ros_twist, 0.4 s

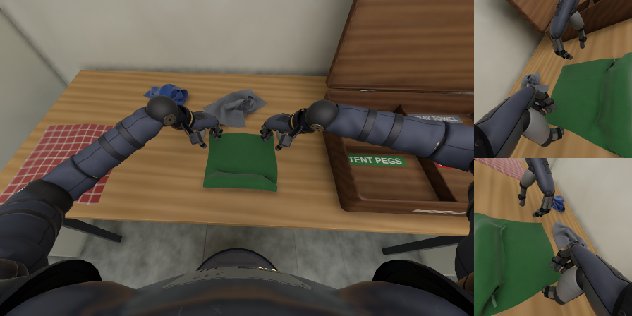R 512 -119 92, 0 0 -100, 74 67 0, 36, tips 15 21 125, 21 72 126, 4 72 126, -13 73 122, -28 74 110. L 520 92 92, 0 0 -100, -68 74 0, 36, tips 15 -21 124, 21 -72 125, 4 -72 125, -13 -73 121, -28 -74 109. Base. Head 0 58. Camera 119 0 621, 53 0 -85, 0 -100 0

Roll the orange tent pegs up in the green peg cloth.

right_twist: {linear: {x: 0.000, y: 0.000, z: 0.000}, angular: {x: 0.00, y: 0.00, z: 0.00}}
right_gripper: {position: 0.036}
right_thumb: {thumb_x: 0.000, thumb_y: 0.000, thumb_z: 0.000}
right_index: {index_x: 0.000, index_y: 0.000, index_z: 0.000}
right_middle: {middle_x: 0.000, middle_y: 0.000, middle_z: 0.000}
right_ring: {ring_x: 0.000, ring_y: 0.000, ring_z: 0.000}
right_little: {little_x: 0.000, little_y: 0.000, little_z: 0.000}
left_twist: {linear: {x: 0.000, y: 0.000, z: 0.000}, angular: {x: 0.00, y: 0.00, z: 0.00}}
left_gripper: {position: 0.086}
left_thumb: {thumb_x: 0.000, thumb_y: 0.072, thumb_z: -0.001}
left_index: {index_x: 0.006, index_y: -0.077, index_z: 0.001}
left_middle: {middle_x: 0.005, middle_y: -0.065, middle_z: 0.003}
left_ring: {ring_x: 0.005, ring_y: 0.078, ring_z: -0.081}
left_little: {little_x: 0.017, little_y: 0.081, little_z: -0.050}
cmd_vel: {linear: {x: 0.000, y: 0.000}, angular: {z: 0.000}}
head: {pan: 0.00, tilt: 0.00}
